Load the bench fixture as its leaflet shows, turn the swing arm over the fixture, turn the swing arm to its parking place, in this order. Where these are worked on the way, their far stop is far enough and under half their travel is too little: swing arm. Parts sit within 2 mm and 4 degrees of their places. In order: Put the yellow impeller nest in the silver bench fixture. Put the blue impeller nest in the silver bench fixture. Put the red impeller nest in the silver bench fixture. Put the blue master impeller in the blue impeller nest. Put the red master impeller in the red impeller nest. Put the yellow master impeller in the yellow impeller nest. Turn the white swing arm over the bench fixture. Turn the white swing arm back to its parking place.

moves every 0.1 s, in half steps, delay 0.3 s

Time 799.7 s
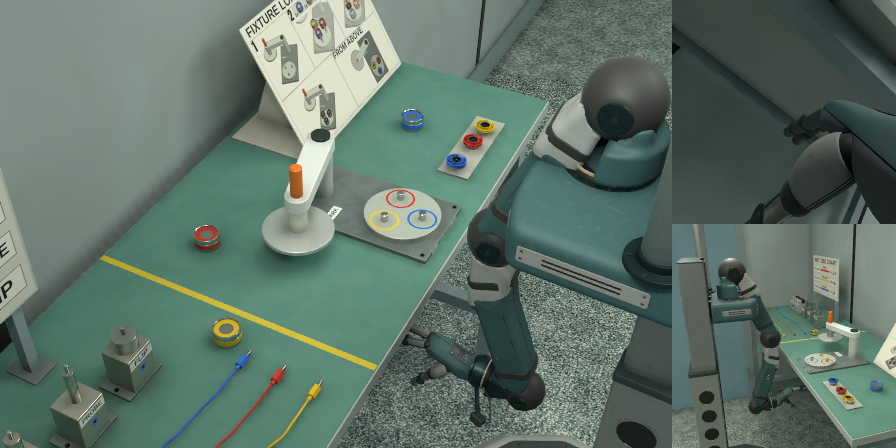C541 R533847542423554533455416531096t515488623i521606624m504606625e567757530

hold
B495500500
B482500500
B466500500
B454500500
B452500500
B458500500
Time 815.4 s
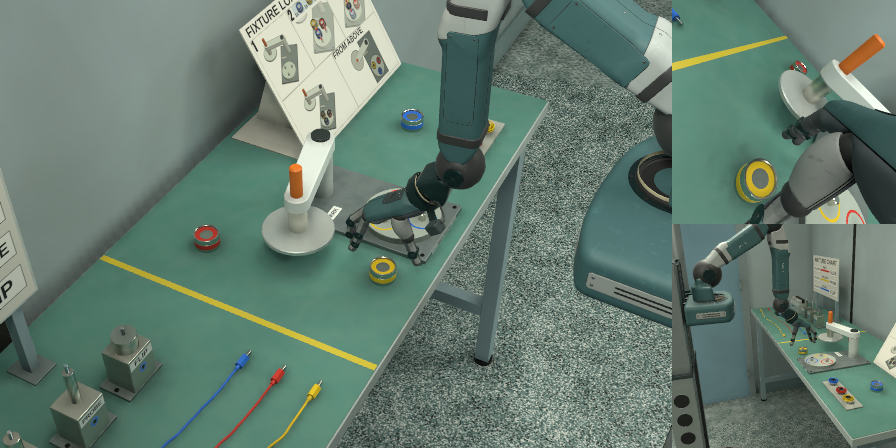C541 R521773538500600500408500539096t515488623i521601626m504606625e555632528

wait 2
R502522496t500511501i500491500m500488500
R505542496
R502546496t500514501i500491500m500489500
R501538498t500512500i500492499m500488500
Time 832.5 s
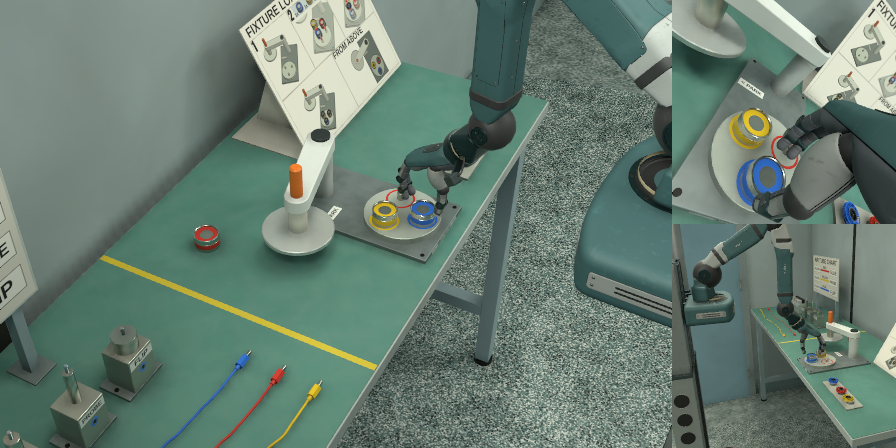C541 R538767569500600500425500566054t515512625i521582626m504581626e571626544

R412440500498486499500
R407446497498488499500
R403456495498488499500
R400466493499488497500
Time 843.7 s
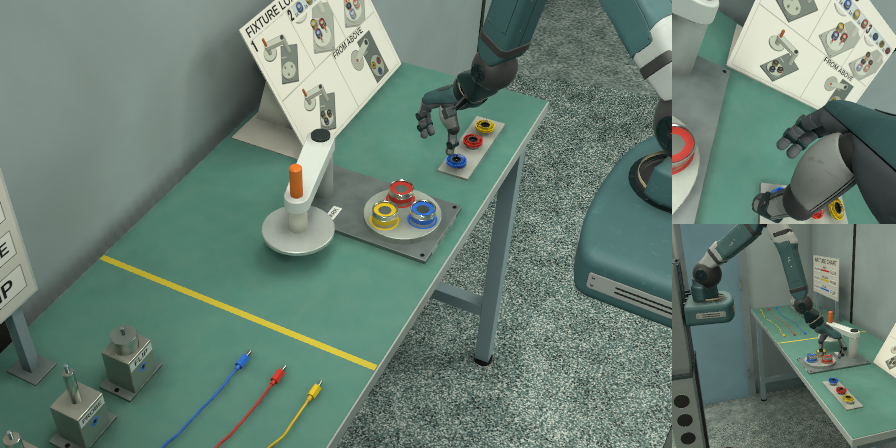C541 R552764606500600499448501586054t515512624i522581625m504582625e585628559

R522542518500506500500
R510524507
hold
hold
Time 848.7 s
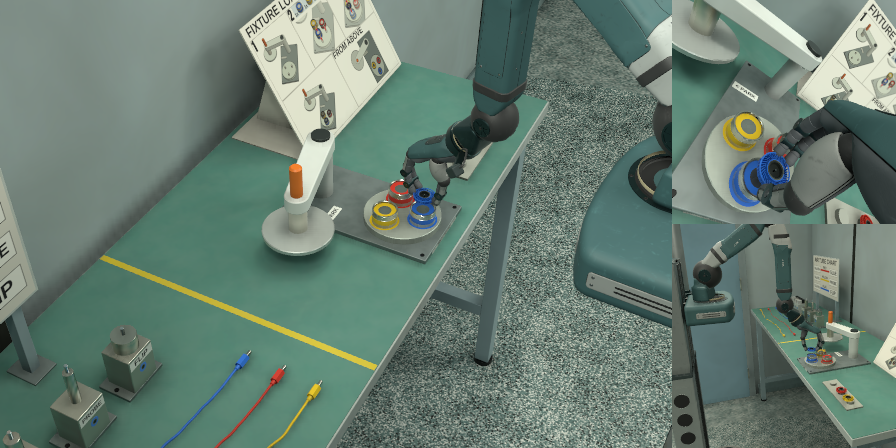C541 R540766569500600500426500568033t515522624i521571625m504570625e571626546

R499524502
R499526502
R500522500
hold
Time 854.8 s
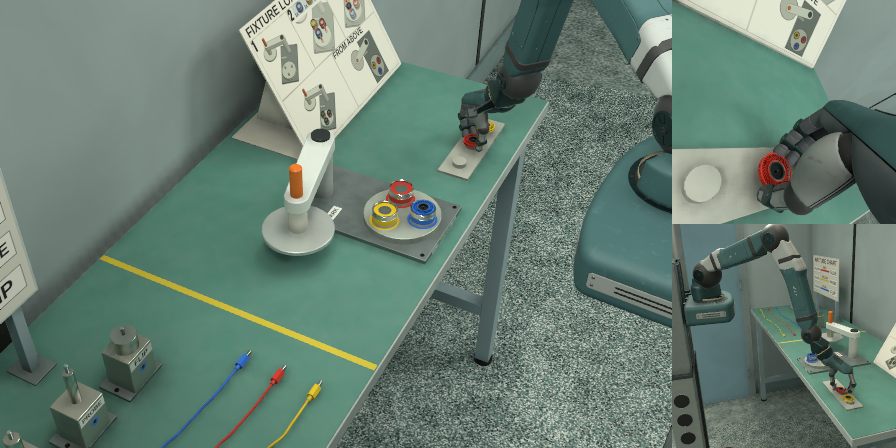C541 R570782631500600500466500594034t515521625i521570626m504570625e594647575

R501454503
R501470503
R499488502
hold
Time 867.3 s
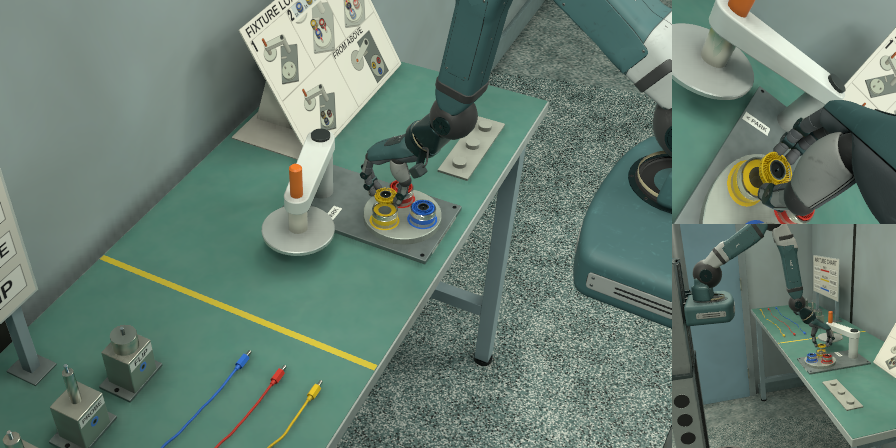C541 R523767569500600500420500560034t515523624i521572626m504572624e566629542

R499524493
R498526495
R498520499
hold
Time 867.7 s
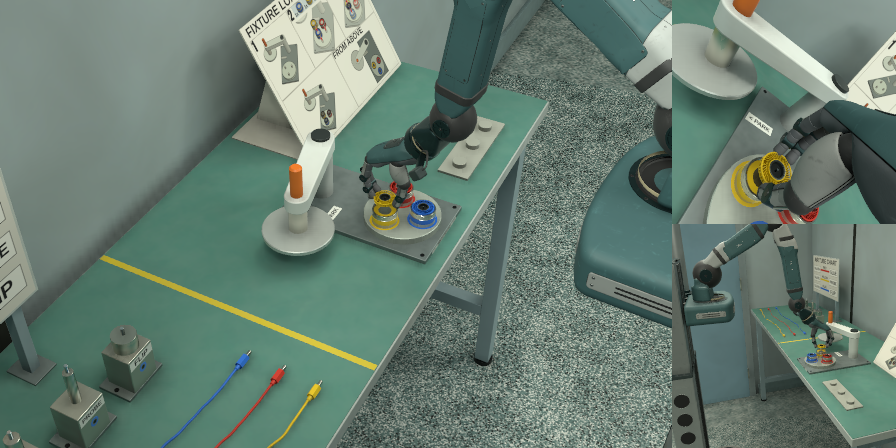C541 R523769568500600500419500559034t516522624i521571626m504572624e565630542

R501502498
R501502498
hold
Rt501506499i499494499
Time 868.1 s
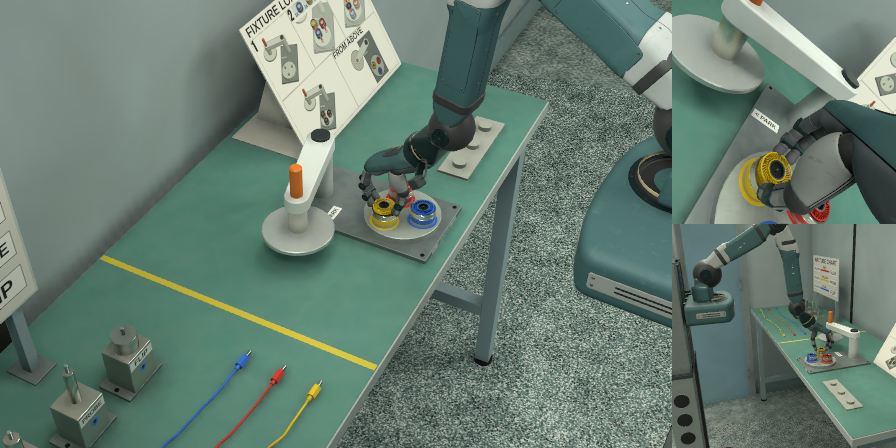C541 R522772568500600500419500559034t516522624i521571626m504571624e563633543

Rt500502500i500498500
Rt500499500i500501500m500501500
Rt500497500i500503500m500504500
Rt500495500i500505500m500506501
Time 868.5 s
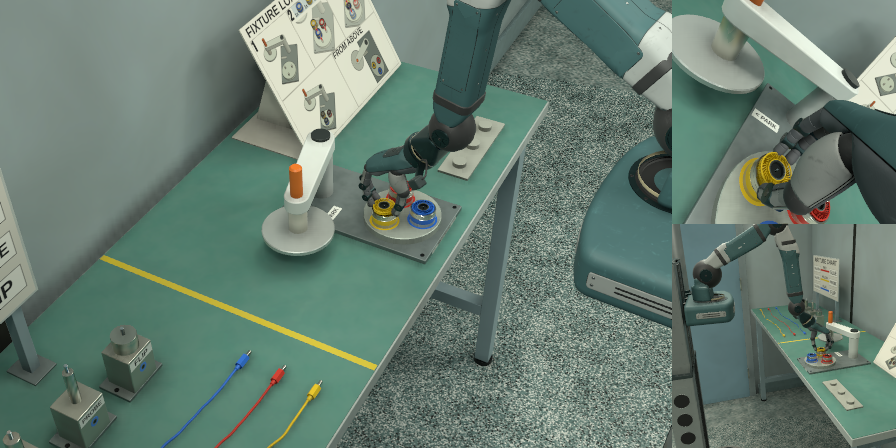C541 R522772568500600500419500559035t516522624i521572626m504571624e563633543

Rt500493500i500508500m500510501
Ri500505500m500507501
Rm500503501
Rt500499500
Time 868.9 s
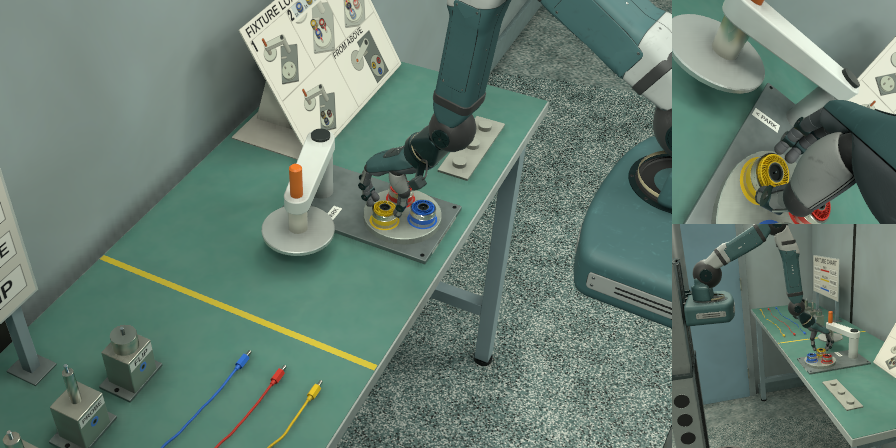C541 R522772568500600500419500559045t516517625i521577626m504577625e563634543

Rm500499500
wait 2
R498480499499498497500t500504500i500497500m500499500
R495456497498496495500t500512499i500492499m500496500
R481432493497492492500t500505500i500497500m500498500
R467418490495488488500t500499500i500501500
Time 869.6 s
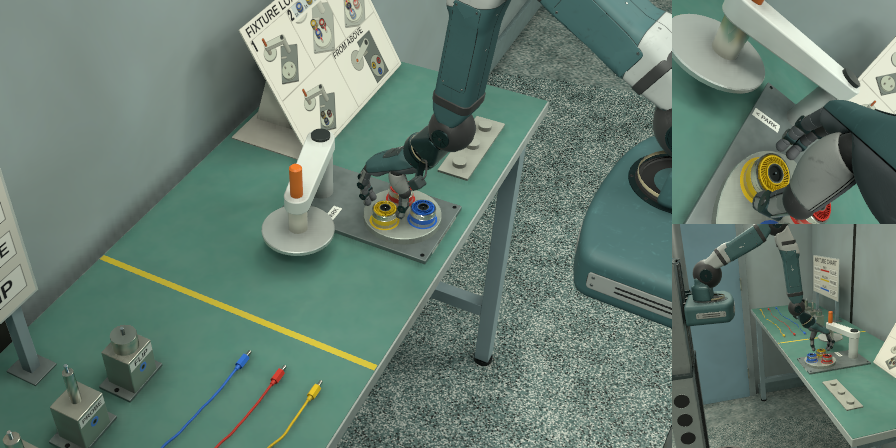C541 R522772568500600500419500559051t515514624i521579626m504580625e563632542

R455410486494486486500
R448408482493484483500
R443408480493482483500
R439412478495482484500
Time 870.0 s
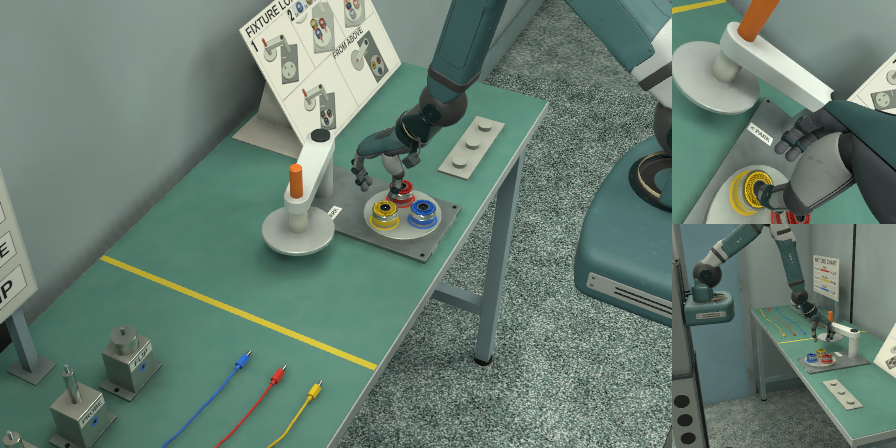C541 R519759567506600498416506555041t515520624i521575626m504577625e568623537

R433420477495482484500
R423430474495480484500
R414452467495480484500
R410476460495478484500
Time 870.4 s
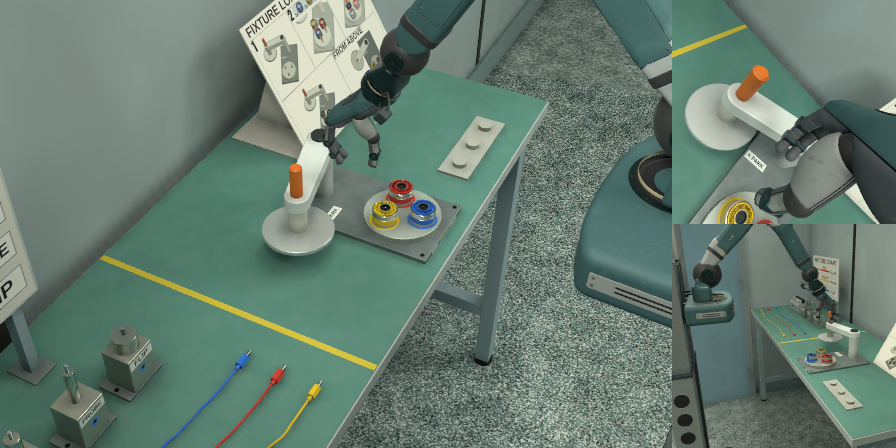C541 R508740563518598496412518543045t515517624i521577626m504578625e573614528

R423510462496482487500
R441538470497486489500
R469554482498492495500
R489558494
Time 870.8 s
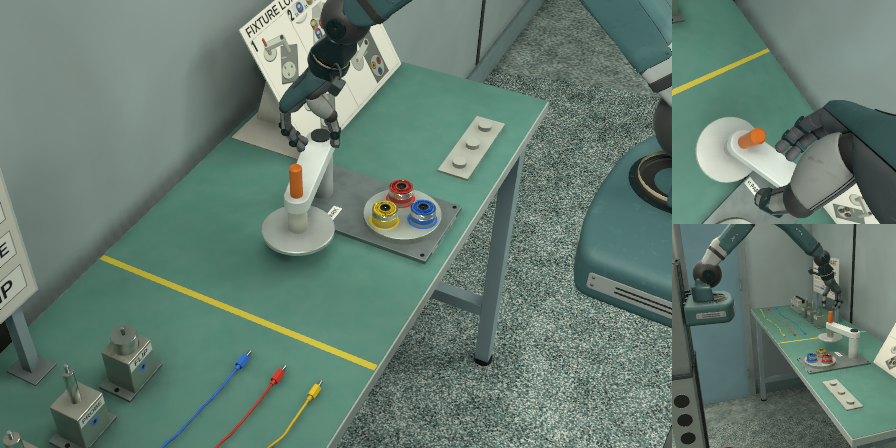C541 R489729555532595496409532526045t515517624i521577626m504578625e564620525

R499550497
R501538498
R498522499
hold
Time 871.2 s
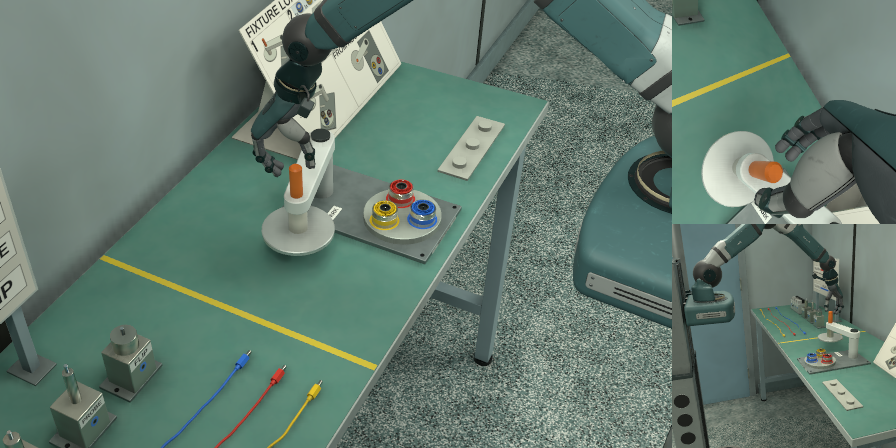C541 R483740552536593497409536522045t515517624i521577626m504578625e557629526

R500500500
hold
Rt500505500i500495500m500495500
hold
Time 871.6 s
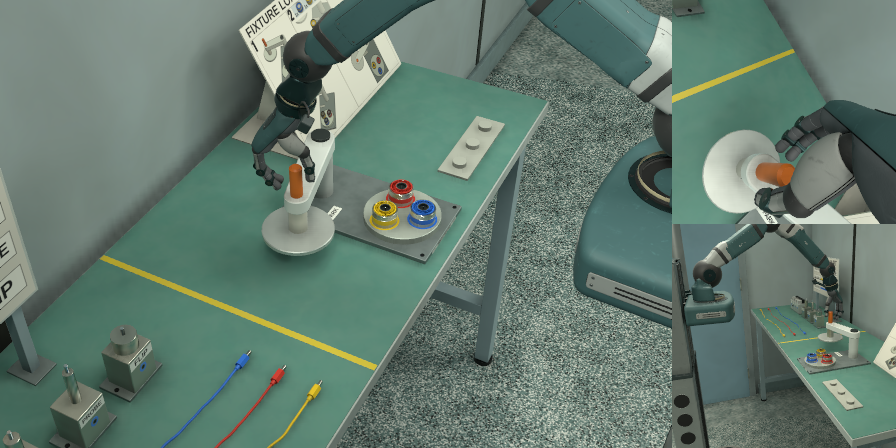C541 R483744552536593497409536522045t515517624i521577626m504578625e556630526

Ri500494500m500495500
Rt500504500i500494500m500495500
Rt500504500i500494500m500495500
Ri500494500m500495500
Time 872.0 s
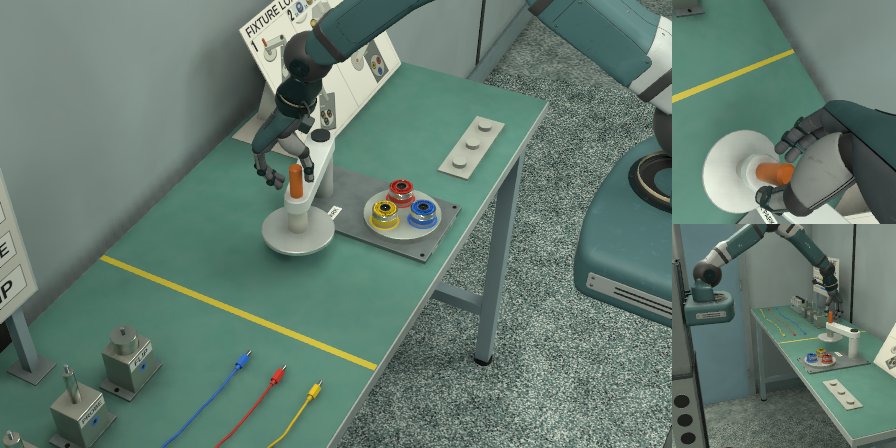C541 R483744552536593497409535522039t516520624i521574626m504574625e556630526

Rt500504500i500494500m500495500
Rt499504500i500494500m500495500
Rt499505500i500494500m500495500
Rt500499500i500494500m500495500
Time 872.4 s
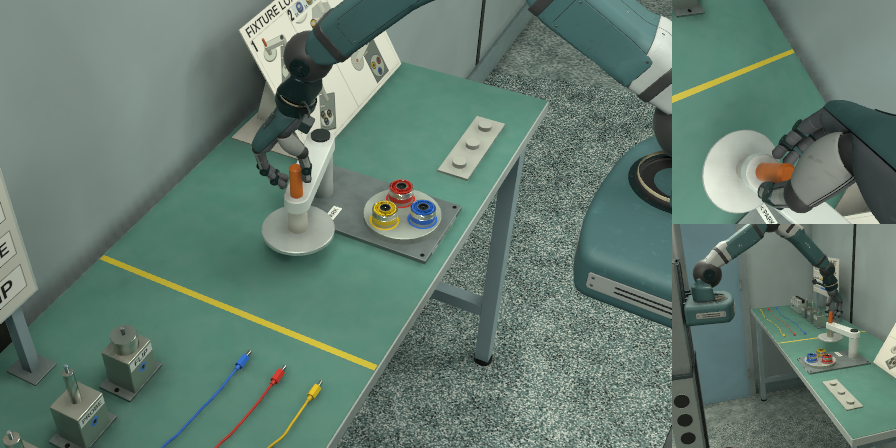C541 R483744552536593497409535522028t516524624i521567626m504568625e556630526

R503500499500498500500i500499500m500495500
R513500497503490499500m500495500
R526498493504482497500m500495500
R537496490506474497500t500505499i499494498m500499499
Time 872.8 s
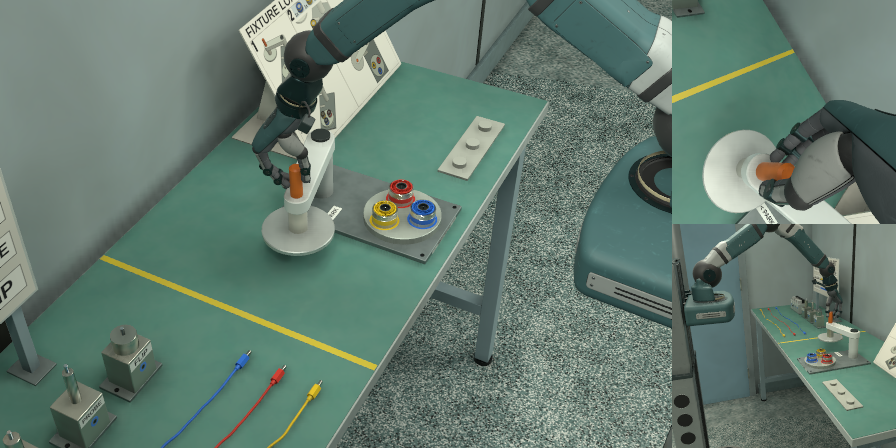C541 R483744552536593497409535522021t515525625i522561626m504561625e556630526

R541496490508468497500t500511498i499491497m500498498
R545498492509466496500t501513497i499490497m500497498
R545500496509468496500m500496498
R546500499509468496500t501512497i499489497m500495498
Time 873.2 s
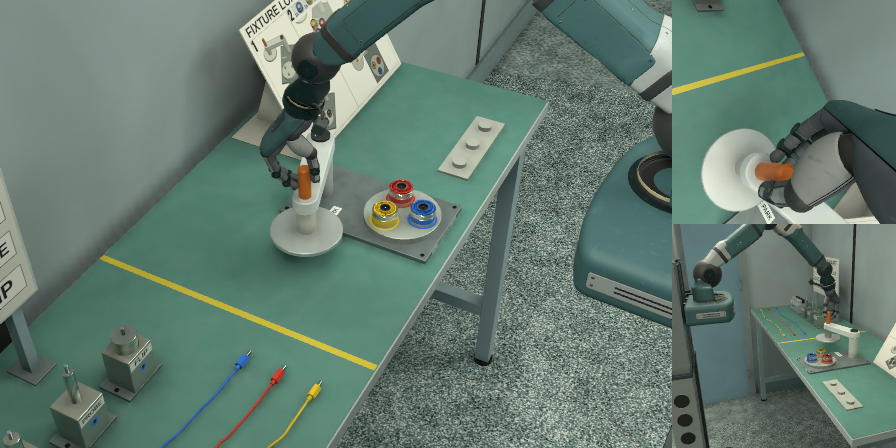C541 R487744551537593504407536512020t515525625i521561626m504559626e558627525

R546500502509466496500t501514496i499488496
R545500505510466494500t501515496m501494498
R546500508510468494500i500488496
R546498510510468494500
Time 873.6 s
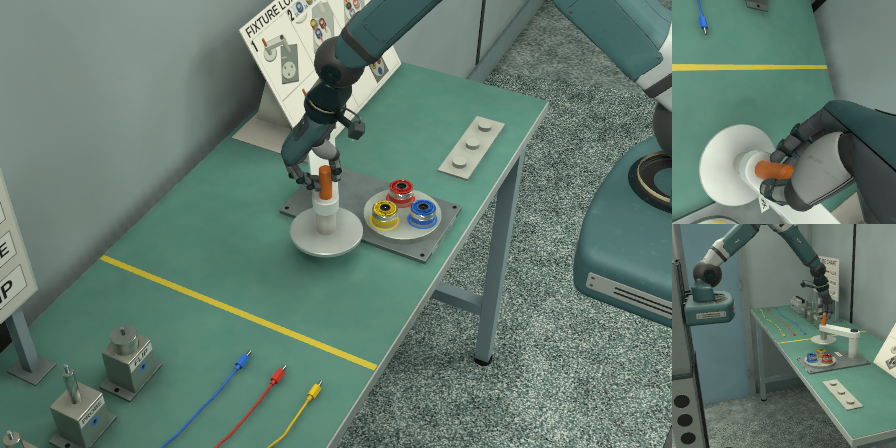C541 R497744550536591520408538492017t515527624i521560626m504560625e562622524

R547500513510468494500t501516496
R546500515510468494500
R547500518511468492500
R545500521509466491500
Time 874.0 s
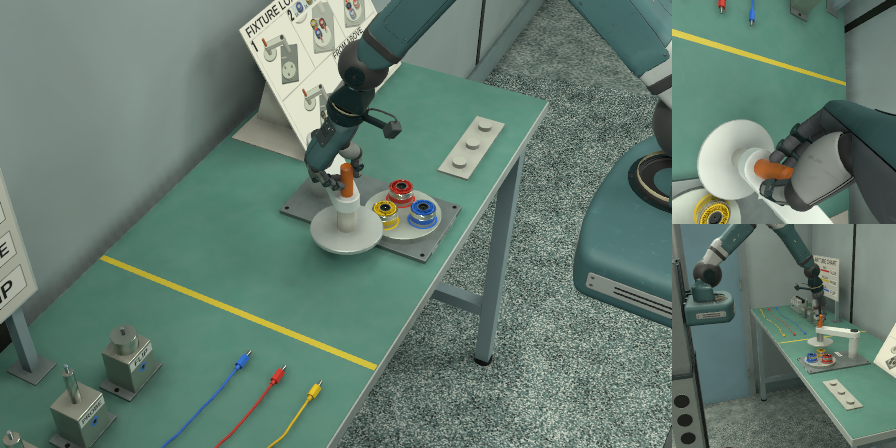C541 R506744552531588535413542472017t515527624i522559626m504559626e566618523

R544500525511466492500
R543500529511468492500
R543502534511468492500
R542502535511468492500
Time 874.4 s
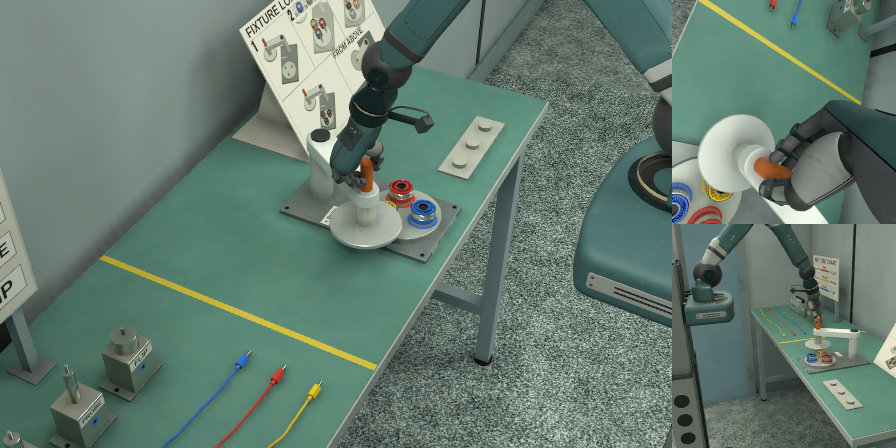C541 R514744555524584548424547456018t516526625i522559626m504559626e570615523

R542502537511468492500
R540502541511468492500
R540502545511468492500t496516495m500496498
R536502548511468492500
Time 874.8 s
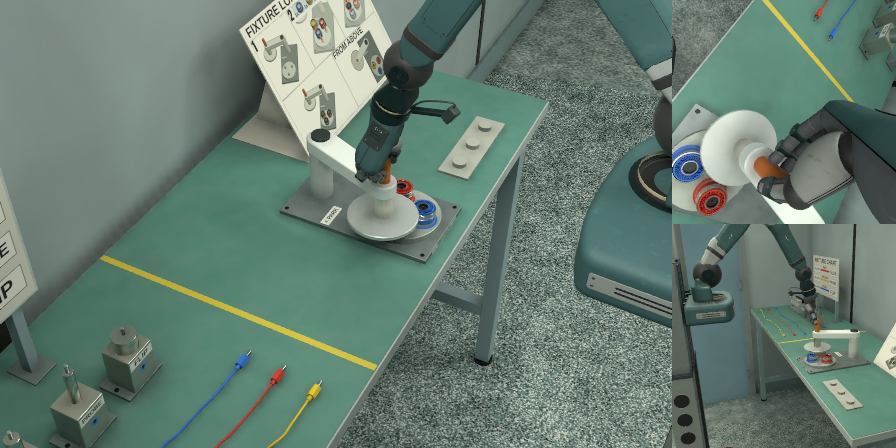C541 R522744560514579560438554443016t518527625i522558625m504558625e573613525

R531500550511470492500t497517495
R524500544508476493500
R518500539507484495500
R510500528504492497500t494508498i499493498m500499499
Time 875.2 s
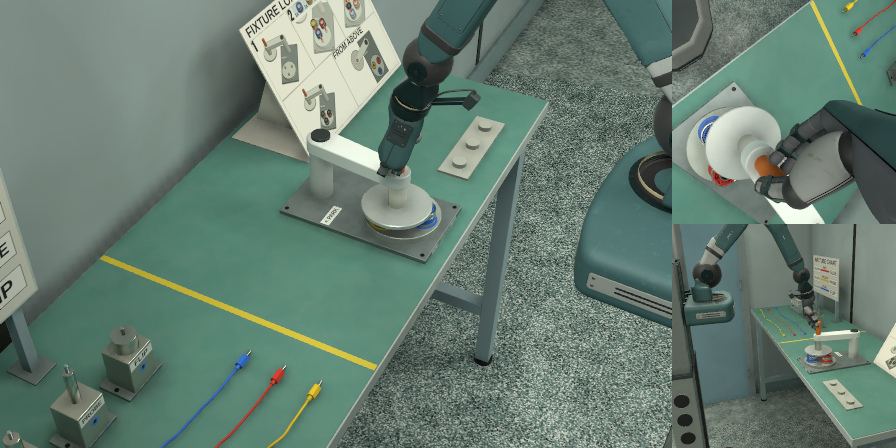C541 R529744567502573568456562435016t521526625i522558625m504558625e576612527

Rt493504499i499494498m500499499
R505502521
hold
R502502519
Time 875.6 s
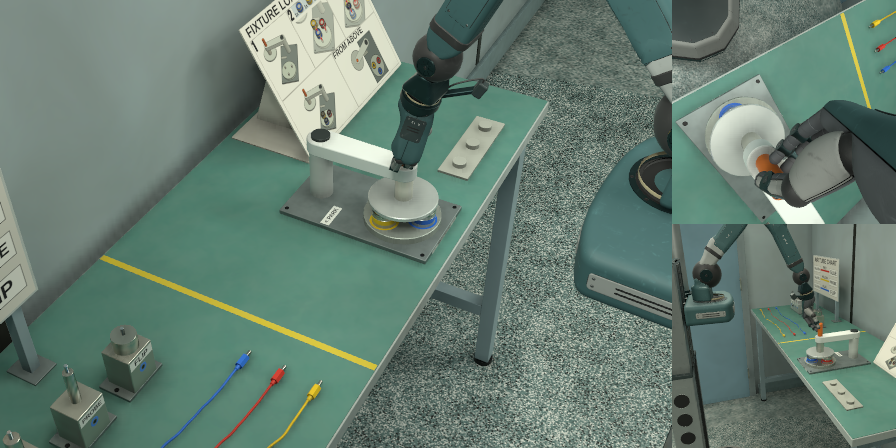C541 R532744571496570571467566433014t524530624i522559626m504559625e578611529

R495502509497508501500
R488500498495518504500
R476498485493526505500
R467498472490530506500
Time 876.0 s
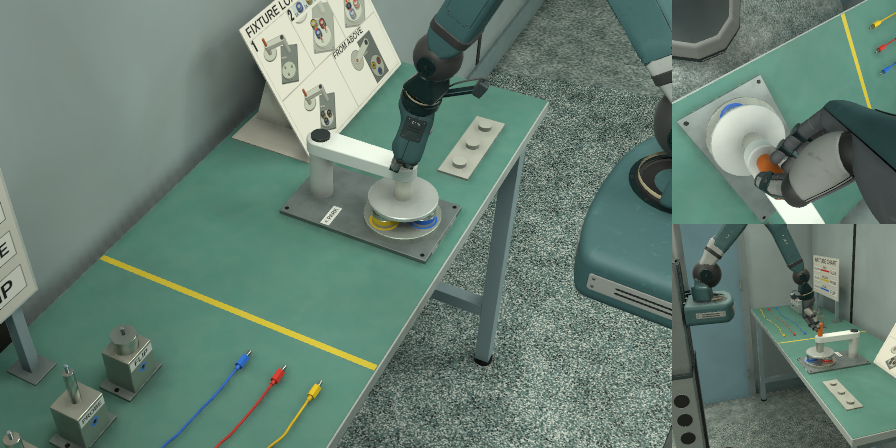C541 R532744571496571571467566432015t523530624i521560626m504560625e578611529

R463498467489532508500
R460498468489534508500t493507498i500495499m500499500
R457498471489534508500
R455500474490534506500
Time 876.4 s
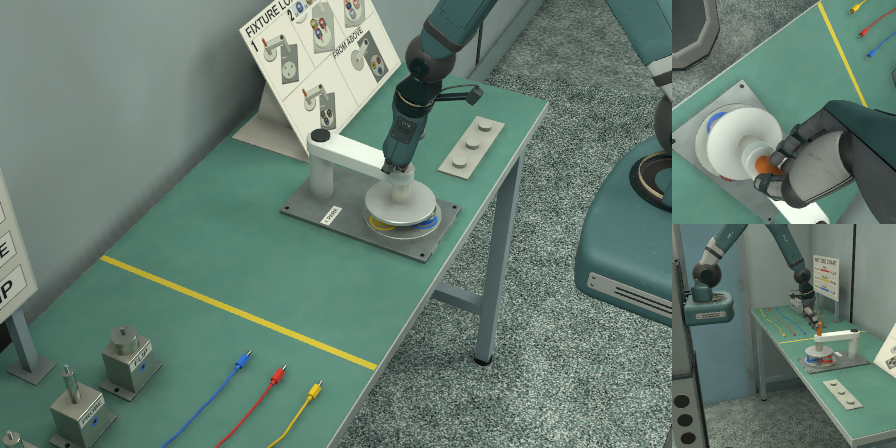C541 R529744567505574567454561436015t523528624i521557625m504558624e576612528

R452500475490534506500
R451498477490534506500t493508498i499496498m500499500
R450498479490534506500t493509498i499495498m500498500
R449498481490534506500t493510498
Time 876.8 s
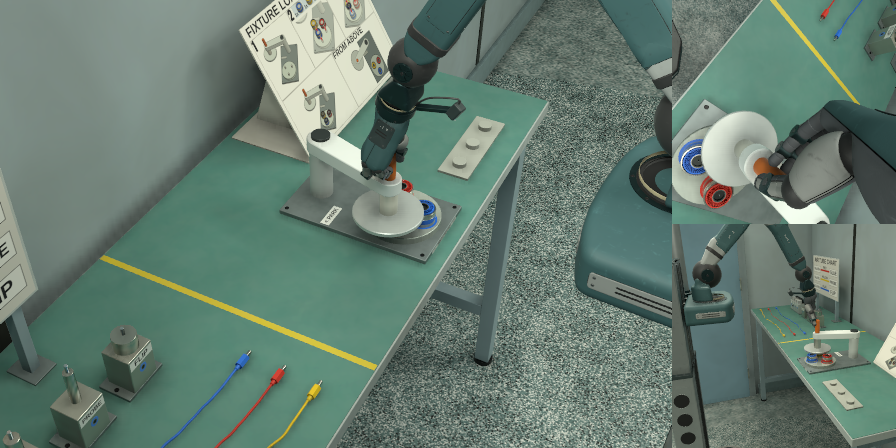C541 R522744560517580558436554445013t523528624i521556625m504557624e573613525

R448500482490534506500t494511497i500495498
R449500485490536506500t494512497i500494498m500498499
R447502489490536506500t494513497m500497499
R446502490490534506500i499493498
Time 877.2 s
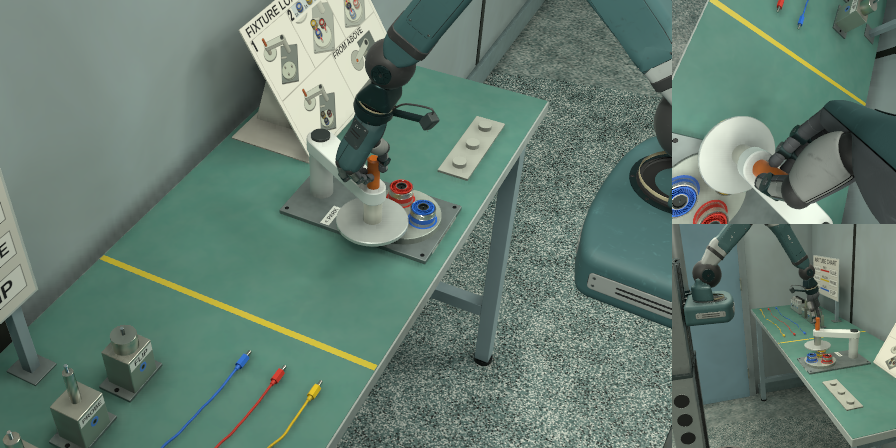C541 R514744555527585546422547458012t523529624i521555625m504557625e570615524

R446502495491534504500t494514496m501497498
R447500497491534504500t494515495i499493497m501496498
R450500501490536506500
R451500504490536506500
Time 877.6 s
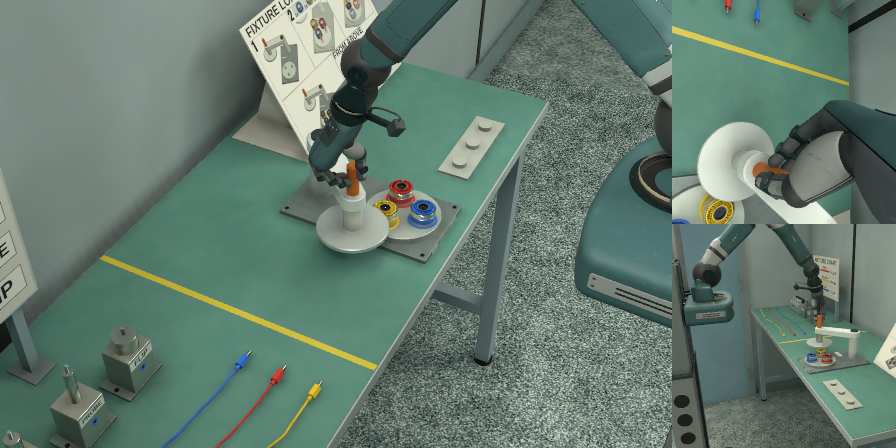C541 R505744551534589532412542476010t523530624i521554625m504556625e565618523

R450502506491536504500
R449502507491534504500
R450502510491534504500
R452500514491534504500
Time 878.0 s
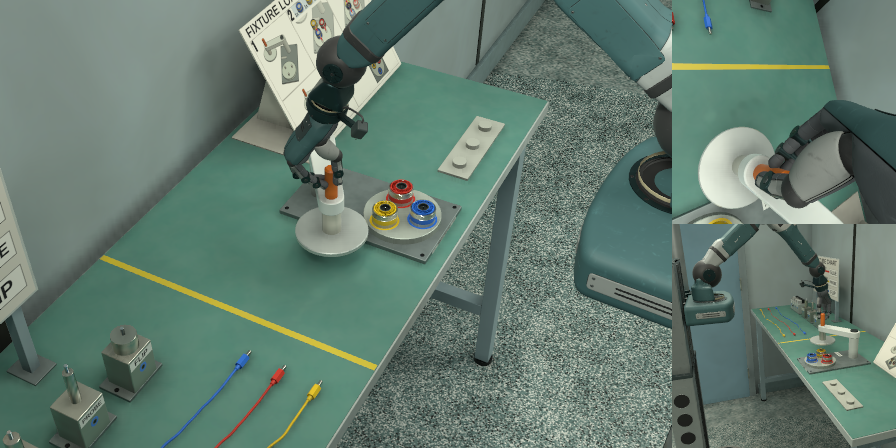C541 R496743550537592516408538496010t523530624i521553624m504557624e561622524

R461500514492528503500
R471502512495520502500
R484502510496512503500
Rt492514496i500495498
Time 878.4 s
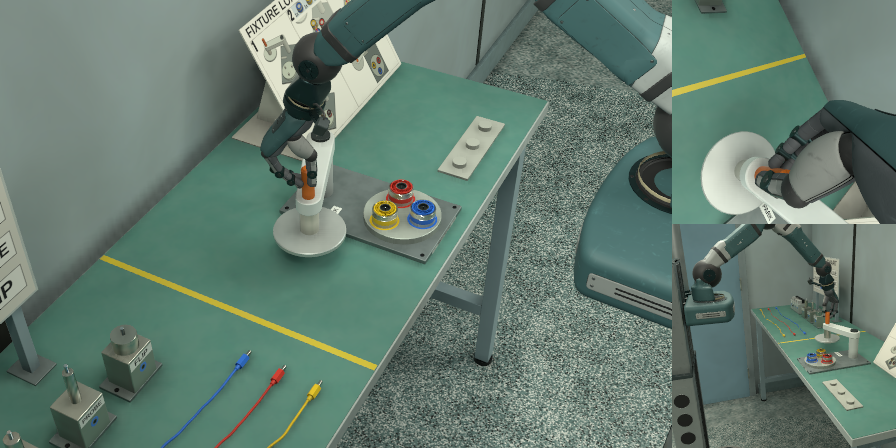C541 R486743551537593501408536516009t523531624i520553624m504557624e557628525

hold
hold
Rt495507498i500497499m500498499
Rt500500499i499500500m500499500
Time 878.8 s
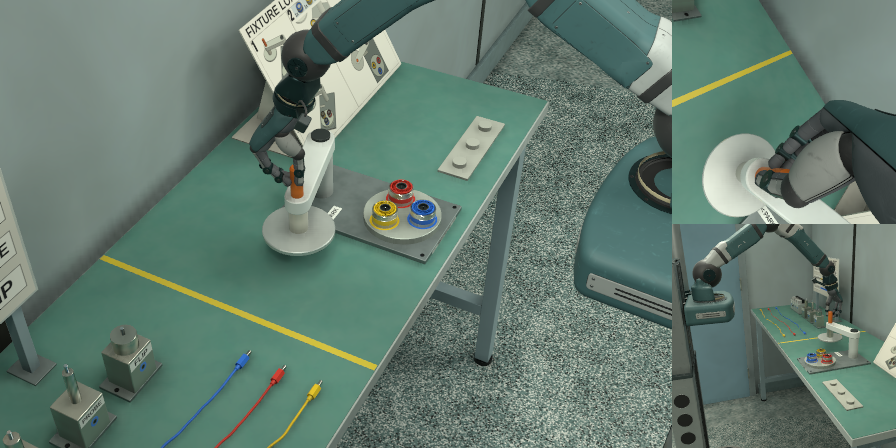C541 R482743552535594496409535523009t524531624i521553624m504557624e556630526

Rt500498500i500502500m500502500
Rt499496500i500504500m500505500
R499500502t495490500i500516500m500514500
Rt491476500i500527500m500525501
Rt488473499i500528500
Rt493485500i500516500m500514500
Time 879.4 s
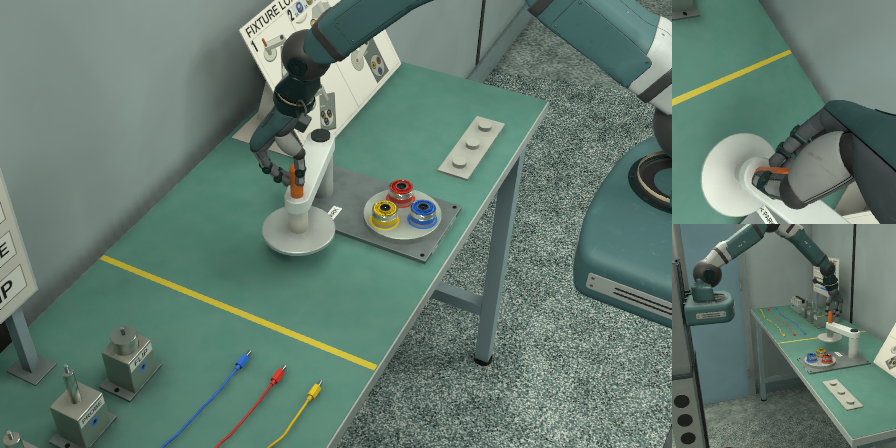C541 R482744552535593495409535524016t526527624i521556624m504560624e556630526

R499500497t497500500i500505501m500505500
Rt500506501
hold
Rt500503500
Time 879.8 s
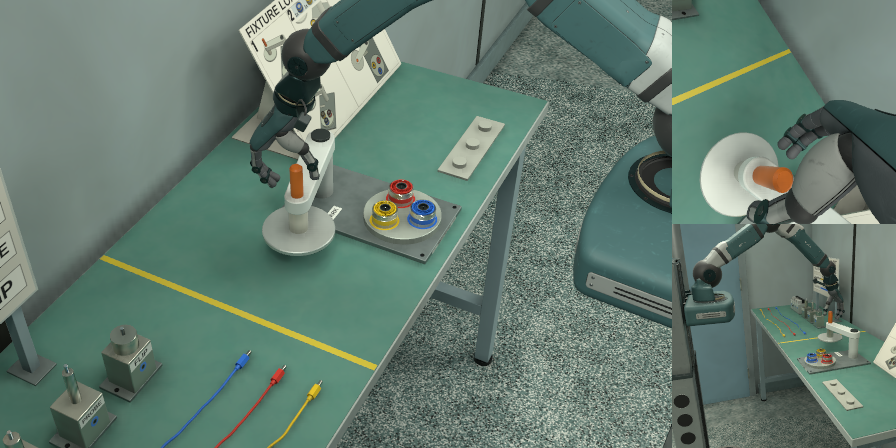C541 R482744552535594495410535524065t515503624i521584625m504582625e556630526

R500490500
R499474502t500501500
R500452500
R504434497
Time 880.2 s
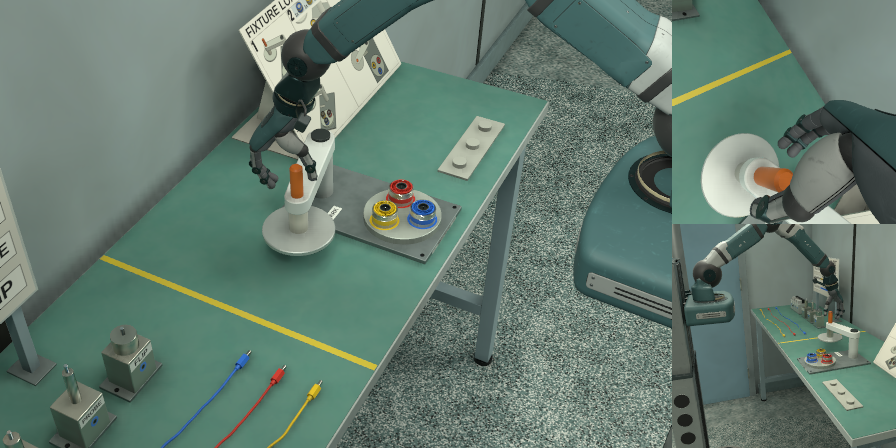C541 R482744552535594495409535524061t515508624i521584626m504584625e556630526

R515424492
R536424487
R553436480
R563454478
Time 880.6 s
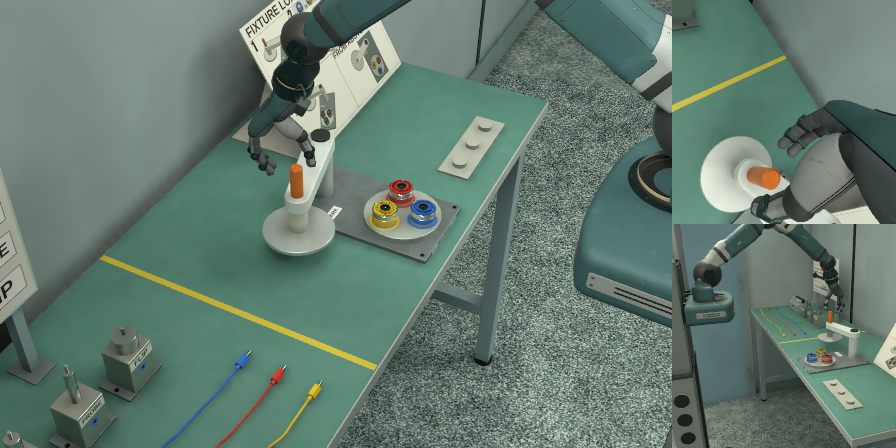C541 R482734552535594495409535524060t515509624i521584626m504584625e559625525

R558472480
R544484484
R525492490
R511496497
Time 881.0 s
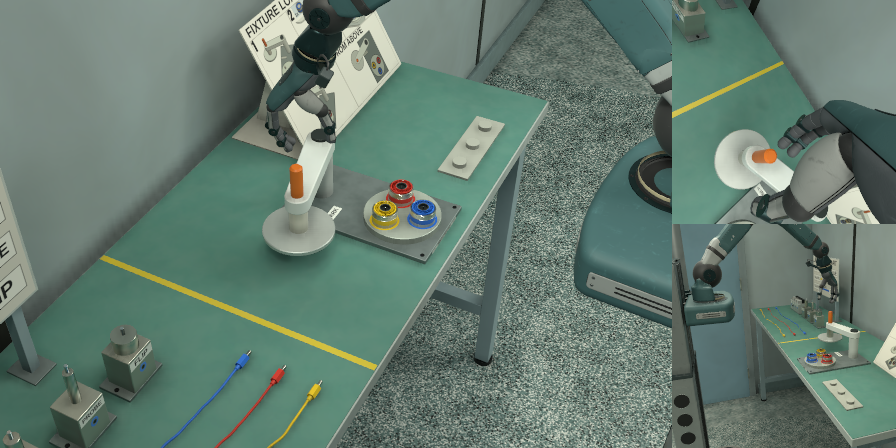C541 R492721548534594495409534524060t515509624i521584626m504584625e570614520

hold
R499500502
hold
hold
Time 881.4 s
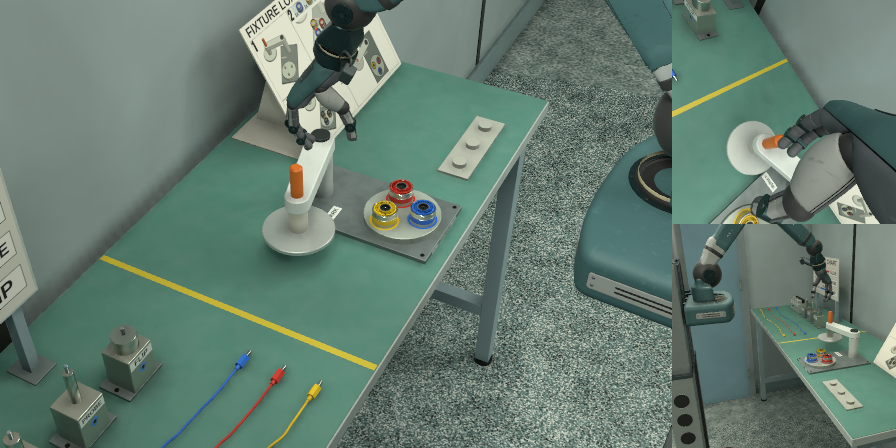C541 R498719546535594495409535524060t515509624i521584626m504584625e575609518

hold
hold
hold
hold
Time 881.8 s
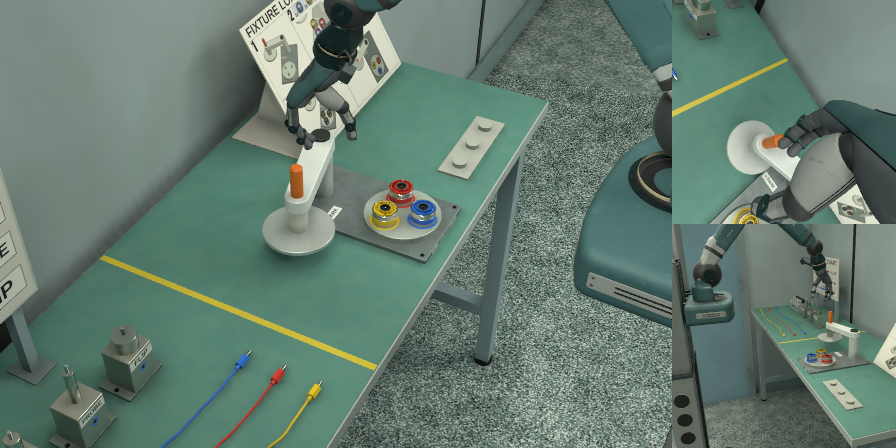C541 R498719546535594495409535524060t515509624i521584626m504584625e575610518

hold
hold
hold
hold
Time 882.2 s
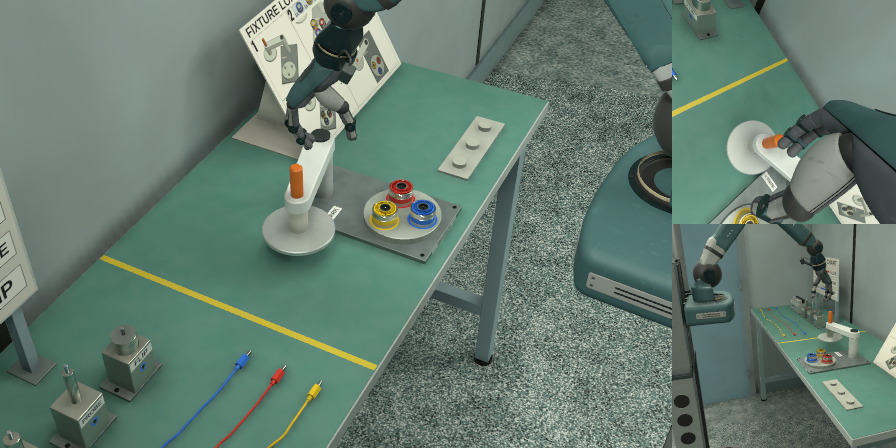C541 R498719546535594495410535524060t515509624i521584626m504584625e575610518

hold
hold
hold
hold
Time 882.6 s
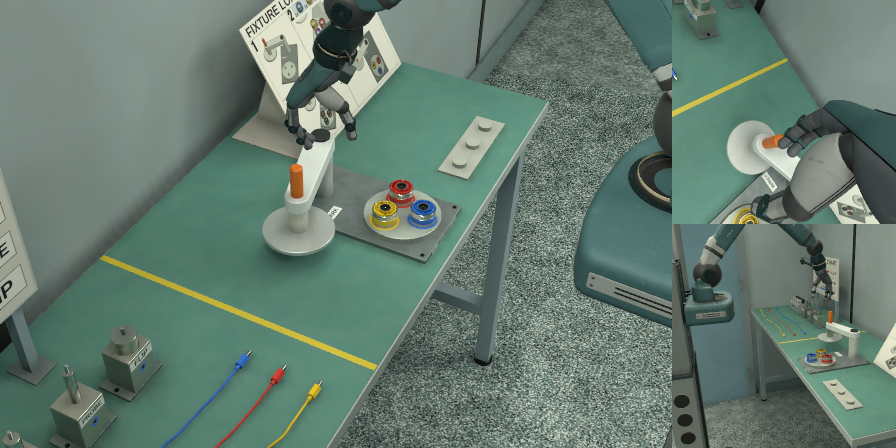C541 R498719546535594495410535524060t515509624i521584626m504584625e575610518

done
